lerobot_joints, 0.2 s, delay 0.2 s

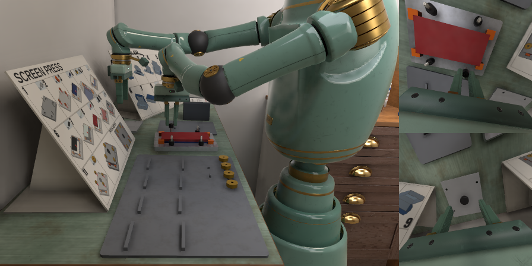R joints 83 15 -65 48 103 -116 72, 639 -180 111, 0 0 -100, 7 100 0, 61. L joints 67 -5 -69 75 97 -127 28, 461 -75 59, 0 0 -100, 100 6 0, 15. Torso joints 303. Base. Camera 429 876 334, -6 -95 -31, -100 5 5
{"right_j1.pos": 82.7, "right_j2.pos": 14.9, "right_j3.pos": -65.0, "right_j4.pos": 48.4, "right_j5.pos": 103.3, "right_j6.pos": -116.0, "right_j7.pos": 71.6, "right_grip.pos": 55, "left_j1.pos": 66.6, "left_j2.pos": -5.2, "left_j3.pos": -68.9, "left_j4.pos": 74.9, "left_j5.pos": 97.0, "left_j6.pos": -126.5, "left_j7.pos": 28.1, "left_grip.pos": 14, "t1.pos": 302.6, "forward.pos": 0.0, "left.pos": 0.0, "turn_left.pos": 0.0}

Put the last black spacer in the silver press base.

{"right_j1.pos": 82.7, "right_j2.pos": 14.9, "right_j3.pos": -65.0, "right_j4.pos": 48.4, "right_j5.pos": 103.3, "right_j6.pos": -116.0, "right_j7.pos": 71.6, "right_grip.pos": 55, "left_j1.pos": 65.0, "left_j2.pos": -5.3, "left_j3.pos": -69.2, "left_j4.pos": 73.8, "left_j5.pos": 94.0, "left_j6.pos": -124.2, "left_j7.pos": 25.6, "left_grip.pos": 11, "t1.pos": 302.6, "forward.pos": 0.1, "left.pos": 0.0, "turn_left.pos": 0.0}
